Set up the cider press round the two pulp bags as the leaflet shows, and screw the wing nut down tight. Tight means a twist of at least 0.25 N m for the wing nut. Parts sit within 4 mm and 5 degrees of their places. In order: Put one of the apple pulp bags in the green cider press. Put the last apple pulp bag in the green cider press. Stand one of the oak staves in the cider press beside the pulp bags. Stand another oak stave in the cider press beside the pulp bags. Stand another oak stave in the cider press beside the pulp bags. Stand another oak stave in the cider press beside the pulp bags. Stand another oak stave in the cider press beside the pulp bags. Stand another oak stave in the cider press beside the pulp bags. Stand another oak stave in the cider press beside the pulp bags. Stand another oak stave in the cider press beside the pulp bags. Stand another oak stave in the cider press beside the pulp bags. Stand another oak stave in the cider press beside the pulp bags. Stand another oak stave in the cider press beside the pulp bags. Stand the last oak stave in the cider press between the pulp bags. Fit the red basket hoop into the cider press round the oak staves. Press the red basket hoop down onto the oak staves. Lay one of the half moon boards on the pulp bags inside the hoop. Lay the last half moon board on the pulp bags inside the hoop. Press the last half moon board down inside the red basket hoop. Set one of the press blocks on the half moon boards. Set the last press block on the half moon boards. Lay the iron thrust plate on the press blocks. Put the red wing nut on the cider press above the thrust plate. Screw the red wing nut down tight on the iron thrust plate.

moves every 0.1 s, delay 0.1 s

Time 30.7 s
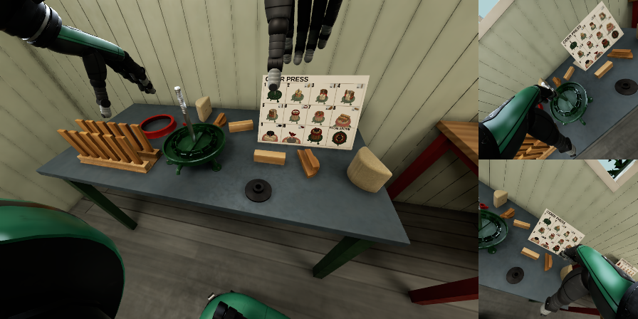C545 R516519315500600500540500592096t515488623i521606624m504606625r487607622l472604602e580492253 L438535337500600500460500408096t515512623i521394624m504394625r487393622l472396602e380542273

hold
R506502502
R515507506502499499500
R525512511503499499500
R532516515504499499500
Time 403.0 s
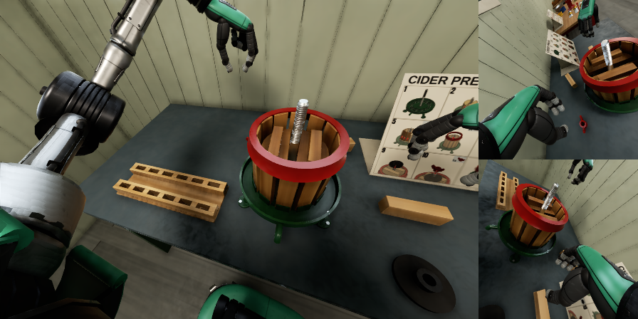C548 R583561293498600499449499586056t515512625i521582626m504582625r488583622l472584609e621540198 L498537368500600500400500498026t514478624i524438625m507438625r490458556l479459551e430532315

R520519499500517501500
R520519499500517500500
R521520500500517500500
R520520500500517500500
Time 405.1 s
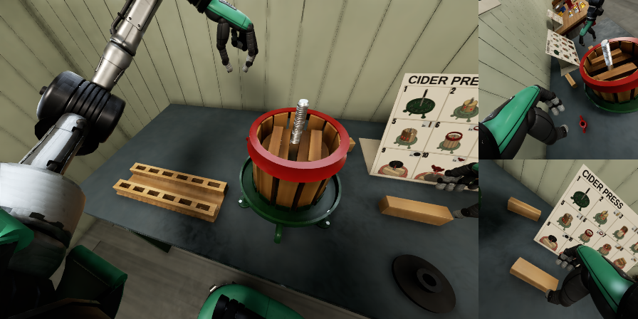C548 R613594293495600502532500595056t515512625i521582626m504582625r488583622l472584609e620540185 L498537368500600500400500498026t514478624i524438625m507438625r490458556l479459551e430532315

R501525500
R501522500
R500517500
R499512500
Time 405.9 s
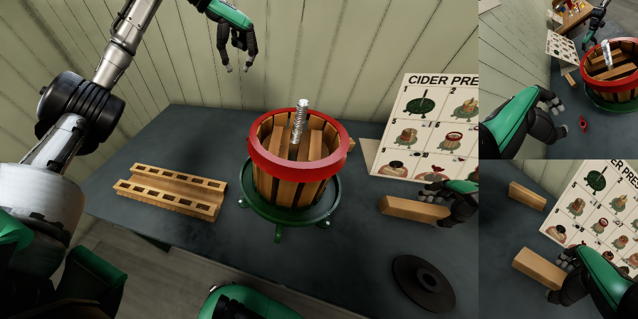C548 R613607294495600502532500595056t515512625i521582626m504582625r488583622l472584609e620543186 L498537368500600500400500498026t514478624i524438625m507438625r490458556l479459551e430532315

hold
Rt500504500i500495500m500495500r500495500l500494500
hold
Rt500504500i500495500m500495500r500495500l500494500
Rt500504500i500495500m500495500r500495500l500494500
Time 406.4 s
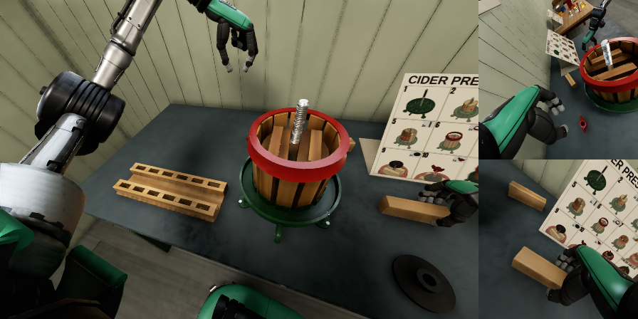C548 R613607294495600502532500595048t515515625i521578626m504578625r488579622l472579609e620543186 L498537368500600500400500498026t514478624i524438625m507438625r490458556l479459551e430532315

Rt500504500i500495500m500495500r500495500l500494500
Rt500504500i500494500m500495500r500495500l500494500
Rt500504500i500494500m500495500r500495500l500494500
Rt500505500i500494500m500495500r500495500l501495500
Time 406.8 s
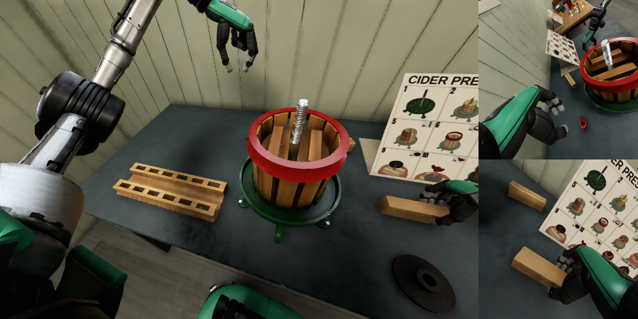C548 R613607294495600502532500595037t515519625i521571626m504572625r488573622l472572609e620543186 L498537368500600500400500498026t514478624i524438625m507438625r490458556l479459551e430532315

Rt500505500i500494500m500495500r500495500l501495500
Rt500505500i500500499m500495500r500495500l500495500
Rt500506499i500496499m500499500r500493500
Rt501517496i500491498m500497499r500498499
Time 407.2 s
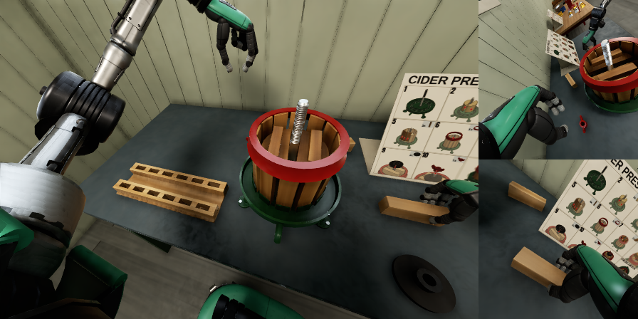C548 R613607294495600502532500595031t515521625i521568625m504567626r488567622l472565609e620543186 L498537368500600500400500498026t514478624i524438625m507438625r490458556l479459551e430532315

Rt502527491i499485496m500494497r500496499
Rt502530490i499485495m500493497r500495498
Rt502530490i499483495m500492497r500496499l500499500
Ri500482495r501496499
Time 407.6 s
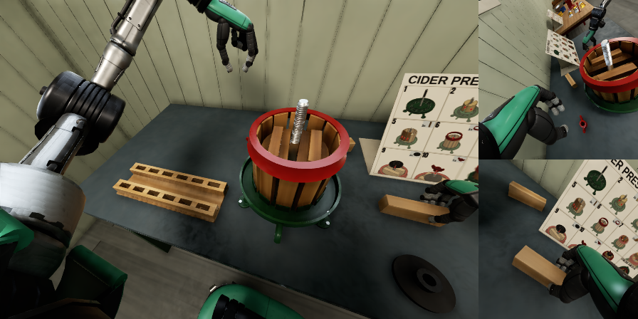C548 R613607294495600502532500595028t516524624i521567625m504567625r487566622l472564609e620543186 L498537368500600500400500498026t514478624i524438625m507438625r490458556l479459551e430532315

hold
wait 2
R499497500
R499493500
R500487500
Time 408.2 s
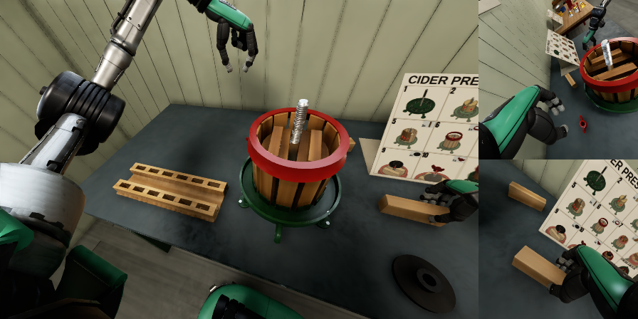C548 R613607294495600502532500595028t516524624i522567626m504567625r488566622l472563609e620543186 L498537368500600500400500498026t514478624i524438625m507438625r490458556l479459551e430532315

R501483500t500529490
R499478500
R498477500
R498484500
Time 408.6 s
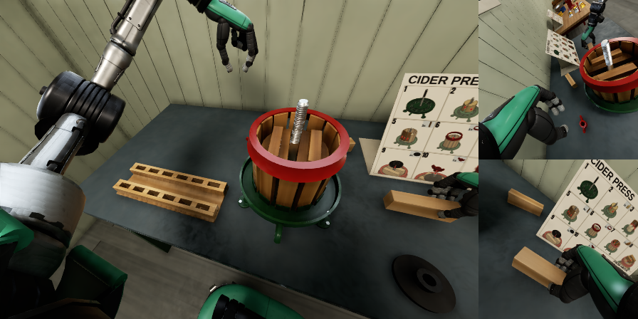C548 R613599294495600502532500595028t516524624i522567626m504567625r488567622l472563609e620541186 L498537368500600500400500498026t514478624i524438625m507438625r490458556l479459551e430532315

hold
hold
hold
R497488500
R494476499
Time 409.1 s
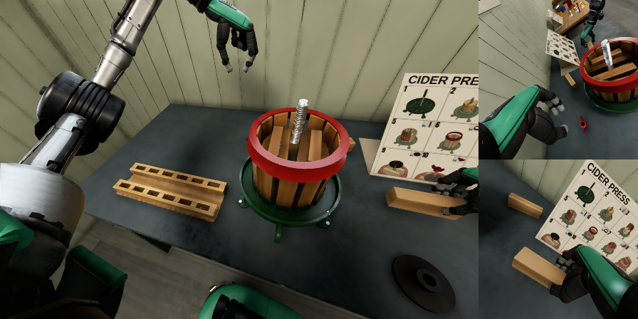C548 R613597294495600502532500595028t516524624i522567626m504567625r488567622l472563609e620541185 L498537368500600500400500498026t514478624i524438625m507438625r490458556l479459551e430532315

R489466499
R484461500e501492503
R480459500500499501500
R478460499501499501500
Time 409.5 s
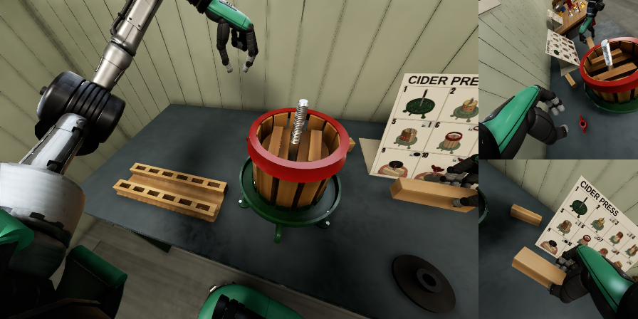C548 R608584294495600502532500595028t516524624i522567626m504567625r488567622l472563609e620539186 L498537368499600500400499498026t514478624i524438625m507438625r490458556l479459551e430532315

R476463498501499501500
R475462498501499502500
R476464498
R476465498501498501500
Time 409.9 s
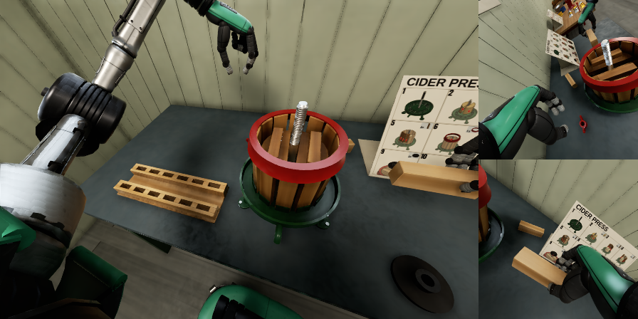C548 R598567293493600503531499595028t516524624i522567626m504567625r488567622l472563609e621538189 L498538368499600500400499498026t514478624i524438625m507438625r490458556l479459551e430533315

R475464499501498502500
R473463499
R473464500500499501500e501495529
R472467501501499501500
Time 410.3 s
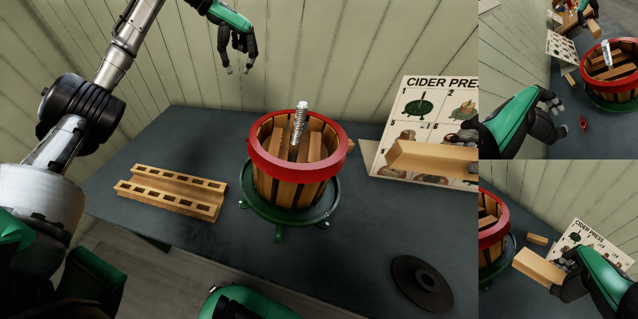C548 R587552293491600505529498596028t516524624i522567626m504567625r488567622l472563609e621538198 L498538368499600500400499498026t514478624i524438625m507438625r490458556l479459551e430533316

R469475503501499501500
R464483505
R461491508
R459497511
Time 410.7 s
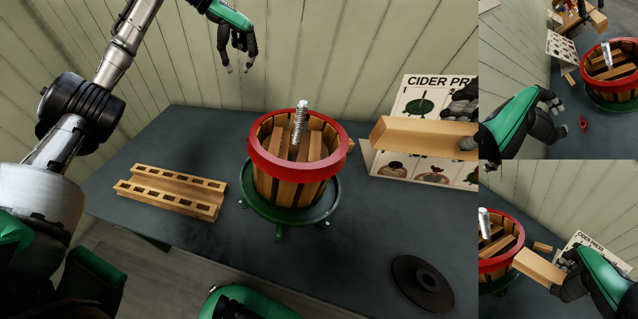C548 R573541294491599506528497596028t516524624i522567626m504567625r488567622l472563609e621535212 L498537368499600500400499498026t514478624i524438625m507438625r490458556l479459551e430532315

R458499512e487494541
R458499512500500501500
R458499511
R458499510
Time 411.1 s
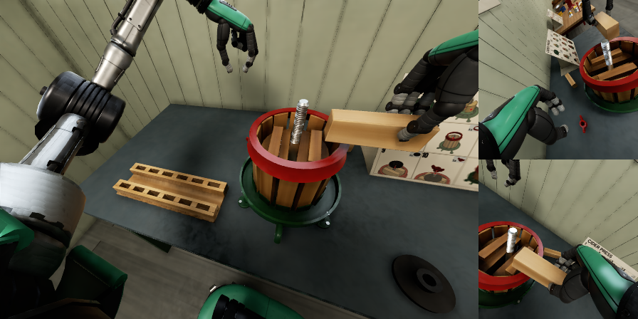C548 R555539299490599505528498596028t516524624i522567626m504567625r488567622l472563609e615533230 L498537368499600500400499498026t514478624i524438625m507438625r490458556l479459551e430532315

R462501510e481489530
R468504510e485484520
R475507509
R481508508
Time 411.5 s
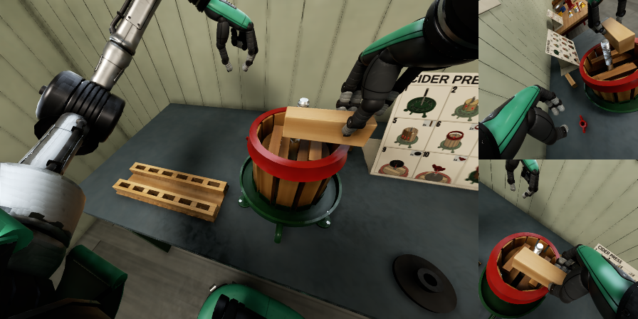C548 R539540304490599505528498596028t516524624i522567626m504567625r488567622l472563609e607528244 L498537367499600500400499498026t514478624i524438625m507438625r490458556l479459551e430532315

R487508506
R492505504
R496502501
hold
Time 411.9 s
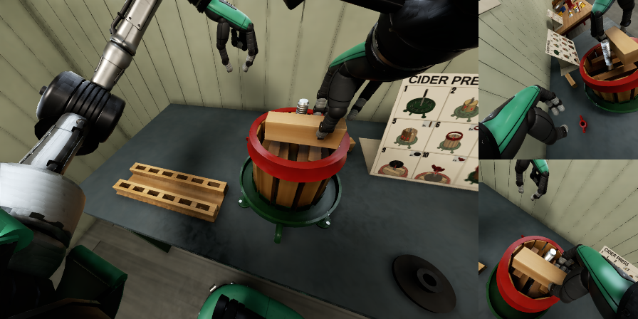C548 R532544307490599505528498596028t516524624i522567626m504567625r488567622l472563609e603528248 L498537368499600500400500498026t514478624i524438625m507438625r490458556l479459551e430532315

R500499499
hold
hold
R500500501
R500501503
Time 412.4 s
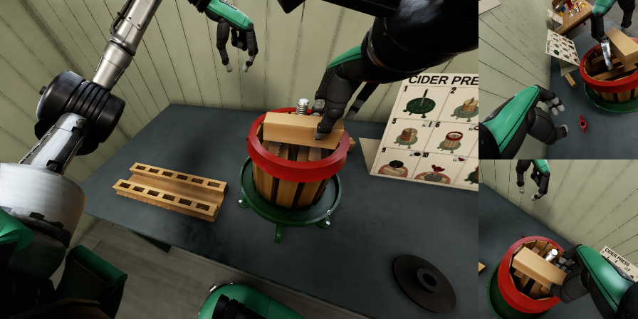C548 R532544307490599505528498596028t516524624i522567626m504567625r488567622l472563609e603528249 L498537368500600500400500498026t514478624i524438625m507438625r490458556l479459551e430532315

R499502503
R499503502t500528491i498482494m501492497r500495498
R499503502
R499504501
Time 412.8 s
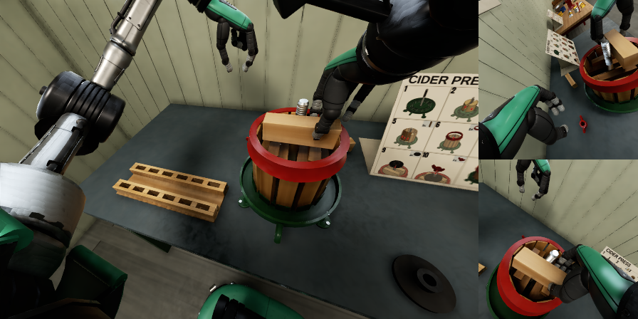C548 R532545309490599505528498596028t516524624i521567626m504567625r488566622l472563609e603529249 L498537368500600500400500498026t514478624i524438625m507438625r490458556l479459551e430532315

R500504500
R501505499r500497499
R500505499
R500505499e502499498
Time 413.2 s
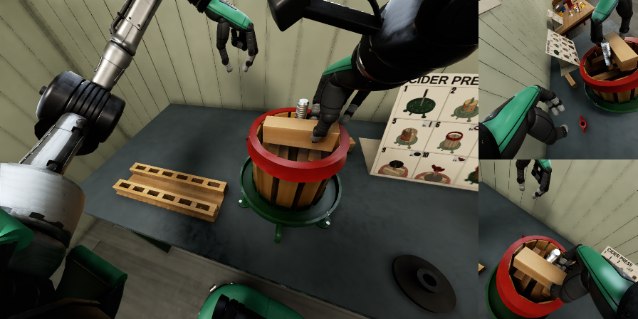C548 R532547309490599505528498596028t516524624i520567626m505567625r487566621l472563609e603530249 L498537368500600500400500498026t514478624i524438625m507438625r490458556l479459551e430532315

R500505499
R500504499
R500504500
R500505499
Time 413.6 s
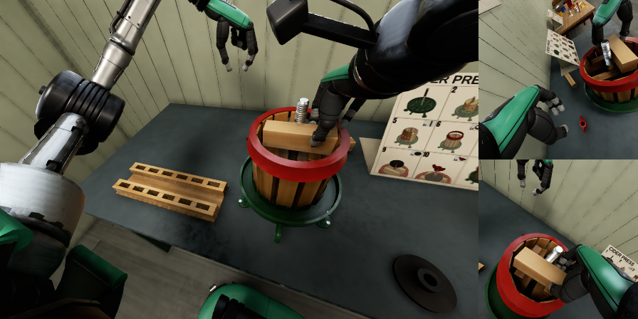C548 R532549309490599505528498596028t516524624i520567626m505567625r487566621l472563609e604530248 L498537367500600500400500498026t514478624i524438625m507438625r490458556l479459551e430532315

R500505499
R500504499
R500504499
R500503499
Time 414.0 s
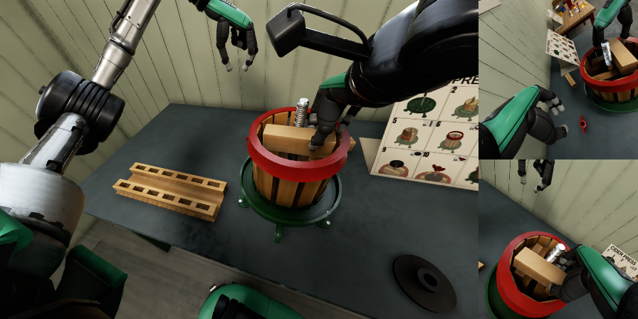C548 R532552308490599505528498596028t516524624i520567626m505567625r487566621l472563609e604531248 L498537367500600500400500498026t514478624i524438625m507438625r490458556l479459551e430532315

R500502500
R500502500
hold
R500499500t499528491i501482494
hold
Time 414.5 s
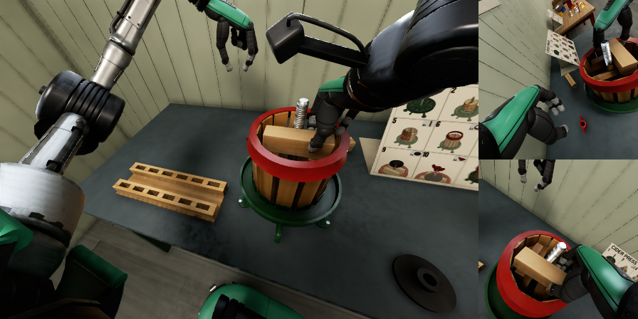C548 R532553309490599506528497596028t515524624i520567626m505567625r487566621l472563609e604532248 L498537367500600500400500498026t514478624i524438625m507438625r490458556l479459551e430532315

hold
hold
hold
hold
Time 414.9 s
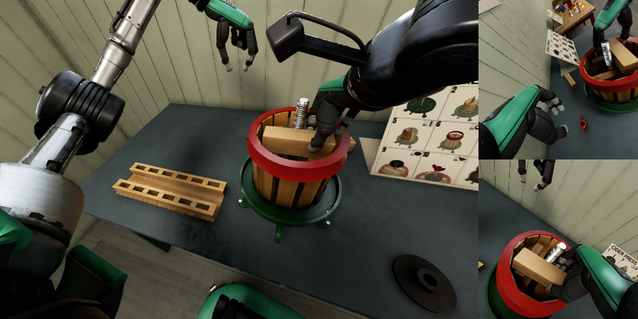C548 R532552309490599505528498596028t515524624i521566626m505567625r487567621l472563609e604532248 L498537367500600500400500498026t514478624i524438625m507438625r490458556l479459551e430532315

Rt500518496i499489497m500495499r501498500
Rt500503500i500498500m500499500r500499500
R500500499t500499500i500501500m500501500r500501500l500501500
Rt500499500i500502500m500502500r500502500l500502500
Rt500499500i500502500m500502500r500502500l500503500
Rt500498500i500502500m500503500r500503500l500503500
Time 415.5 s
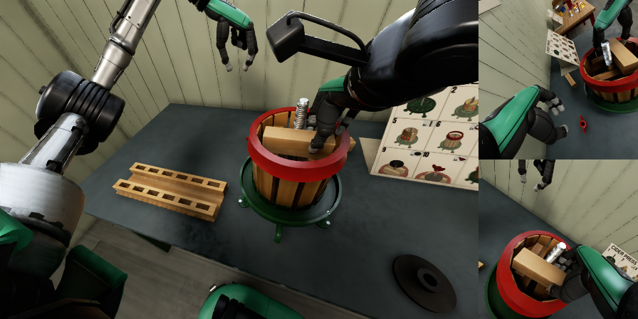C548 R532553308490599505528498596033t515521625i521569626m505569625r487569622l472564609e604532248 L498537367500600500400500498026t514478624i524438625m507438625r490458556l479459551e430532315

Rt500494500i500507500m500507500r500507500l500510500
Rt500492500i500510500m500510500r500510500l500515500
Rt500495500m500507500l500513500
Rl501507500
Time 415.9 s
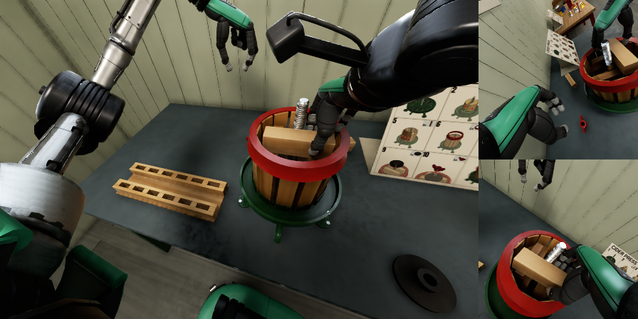C548 R532553308490599505528498596048t515515625i521577626m505577625r487577622l472577609e604532248 L498537367500600500400500498026t514478624i524438625m507438625r490458556l479459551e430532315

Rm499501500
hold
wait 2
R500498500
R500494500
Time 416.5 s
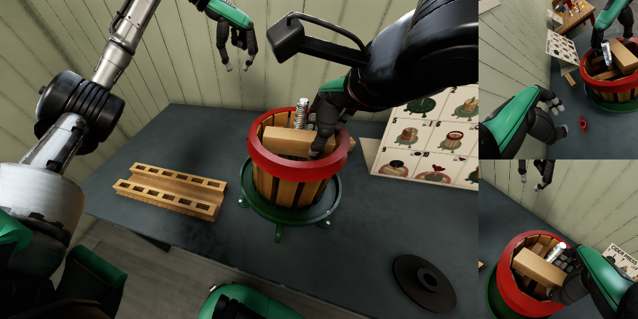C548 R532553308490599505528498596051t515514625i521579626m504579625r487579622l473582609e604532248 L498537367500600500400500498026t514478624i524438625m507438625r490458556l479459551e430532315

R500490499
R500484498
R502479498
R507478498
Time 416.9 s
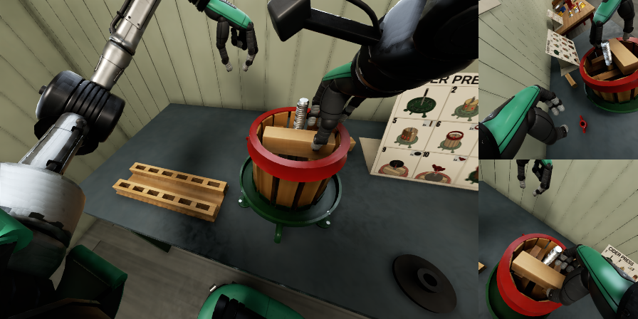C548 R532547308490599506528498596051t515514625i521579626m504579625r487579622l473582609e604530248 L498537367500600500400500498026t514478624i524438625m507438625r490458556l479459551e430532315

R508482498
R505490499
hold
hold
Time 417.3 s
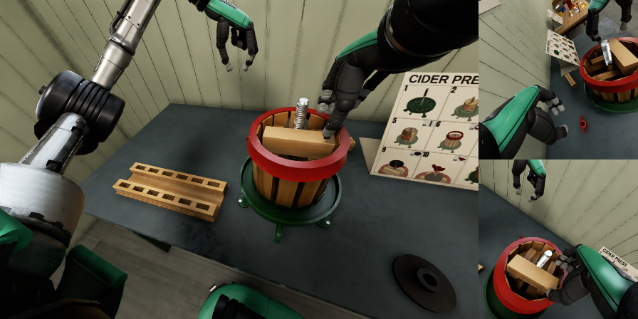C548 R534541308490599506528498596051t515514625i521579626m504579625r487579622l473582609e604527247 L498537367500600500400500498026t514478624i524438625m507438625r490458556l479459551e430532315

R511498502t500499500i500501500m500501500r500502500l500502500
R523495505t500497500i500503500m500503500r500503500l500503500
R532495511500499500500r500503500
R534497517499498499500
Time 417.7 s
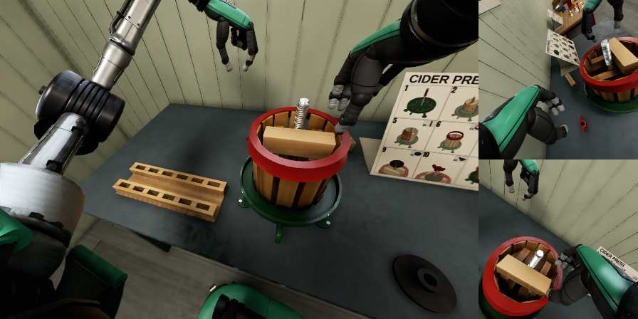C548 R541540309490599505528498596054t515512625i521581626m504581625r487582622l473584609e606527245 L498537367500600500400500498026t514478624i524438625m507438625r490458556l479459551e430532315

R533501523498496498500
R530503528498495498500e504501495
R527505531498494498500
R525505534498492497500
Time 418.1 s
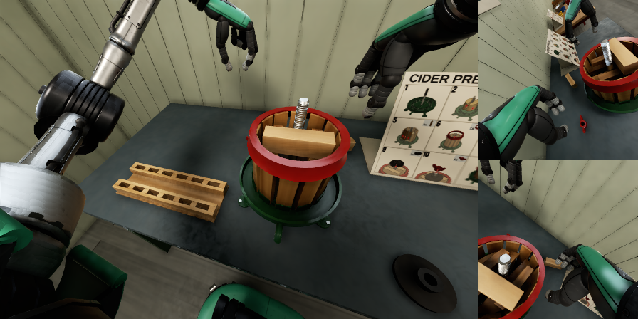C548 R557540321492600501520501598056t515511625i521582626m504582625r487583622l473585609e609529241 L498536367500600500400500498026t514478624i524438625m507438625r490458556l479459551e430532315

R525505535498492497500
R525506536498492497500
R525506536498492497500
R525506535498492497500
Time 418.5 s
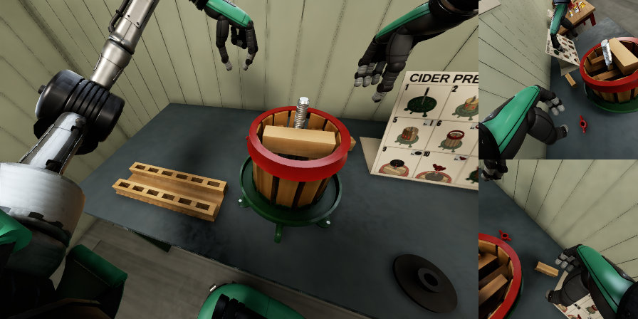C548 R568543337496600495507505600056t515511625i521582626m504582625r487583622l473585609e605529246 L498536367500600500400500498026t514478624i524438625m507438625r490458556l479459551e430532315

R524507534498493497500
R521509533499494497500e483494516
R515514530499495497500
R509521525500496498500
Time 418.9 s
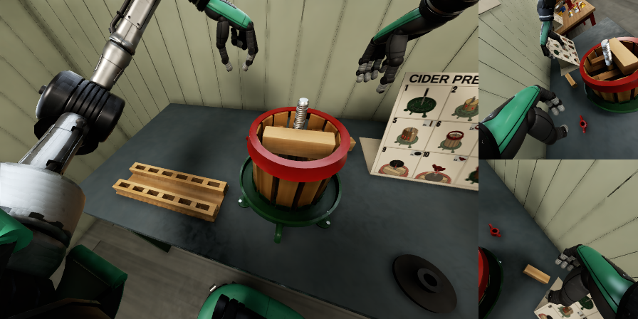C548 R577547349500600492499508600056t515511625i521582626m504582625r487583622l473585609e600528252 L498537367499600500400499498026t514478624i524438625m507438625r490458556l479459551e430532315

R502530521500497499500
R497535519
R494539515
R493540511
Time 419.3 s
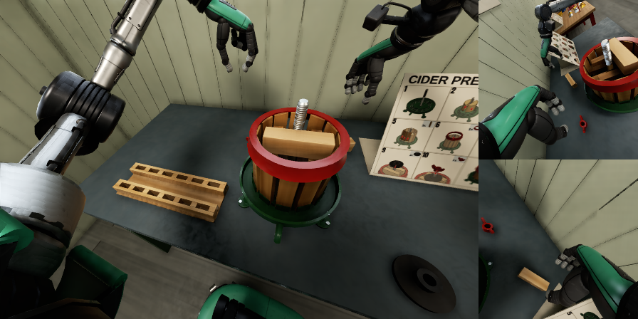C548 R578563359502600491495509599056t515511625i521582626m504582625r487583622l473585609e592533259 L498537368499600500400499498026t514478624i524438625m507438625r490458556l479459551e430532315

R493541508
R493542506
R494542503e500517499
R495541499
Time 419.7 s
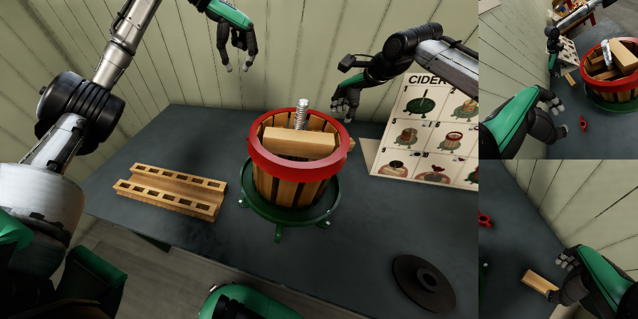C548 R576579362502600491495509599056t515511625i521582626m504582625r487583622l473585609e590540260 L498537368500600500400500498026t514478624i524438625m507438625r490458556l479459551e430532315

R497532498
R499520498
R500509498
R500502499
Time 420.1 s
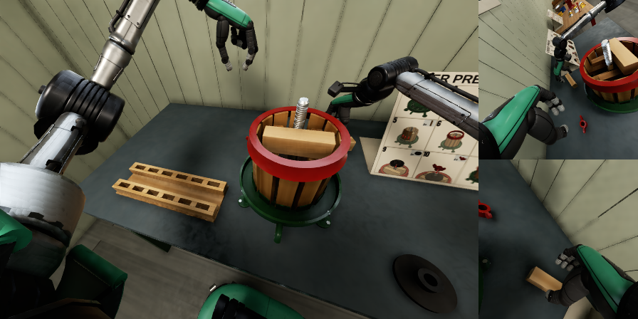C548 R575591361502600491495509600056t515511625i521582626m504582625r487583622l473585609e591545258 L498536367500600500400500498026t514478624i524438625m507438625r490458556l479459551e430532315

hold
hold
R499506500
R498512499
R498518499
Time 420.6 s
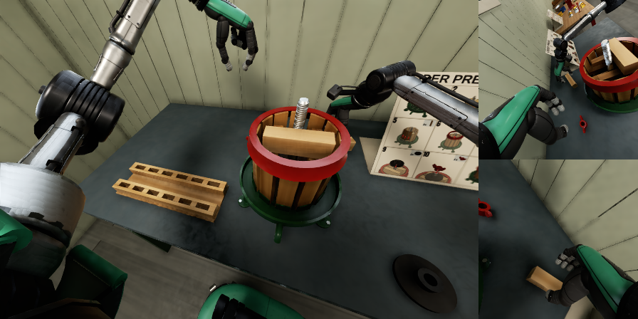C548 R574593361502600491495509600056t515511625i521582626m504582625r487583622l473585609e591546258 L498536367500600500400500498026t514478624i524438625m507438625r490458556l479459551e430532315

R499520499
R499521499
R499519499
R500514499
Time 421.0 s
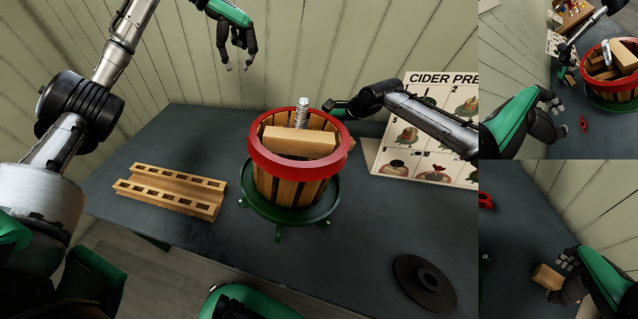C548 R574602361502600491495509600056t515511625i521582626m504582625r487583622l473585609e590550258 L498537367500600500400500498026t514478624i524438625m507438625r490458556l479459551e430532315

R501510500
R500506500
R500504499
hold
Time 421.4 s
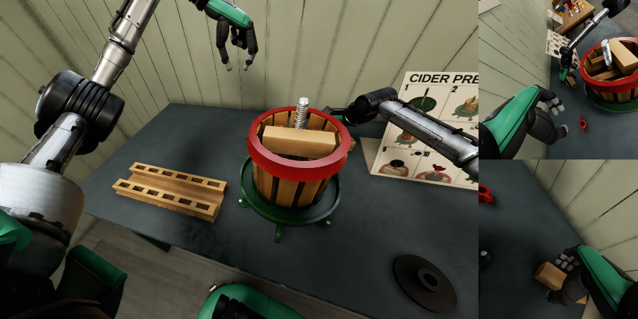C548 R574606361502600491495509600056t515511625i521582626m504582625r487583622l473585609e589552258 L498536367500600500400500498026t514478624i524438625m507438625r490458556l479459551e430532315

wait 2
Rt500505500i500496500m500495500r500495500l500495500
hold
Rt500505500i500495500m500495500r500495500l500495500
Rt500505500i500494500m500495500r500495500l500495500
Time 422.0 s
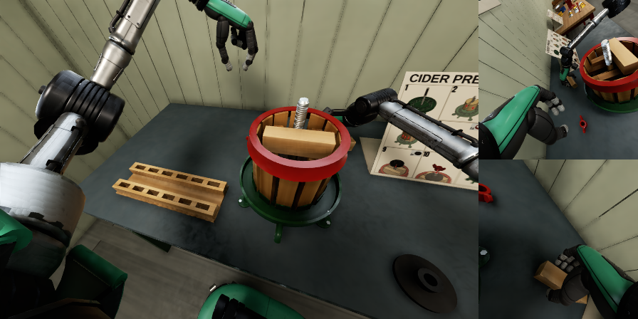C548 R574606361502600491495509600050t515514625i521579626m504578625r487579622l473580609e589553257 L498536367500600500400500498026t514478624i524438625m507438625r490458556l479459551e430532315

Ri500494500m500495500r500495500l500495500
Rt500504500i500493500m500495500r500495500l500495500
Rt500505500i500492500m500495500r500495500l500495500
Rt500506500i500492500m500495500r500495500l500495500
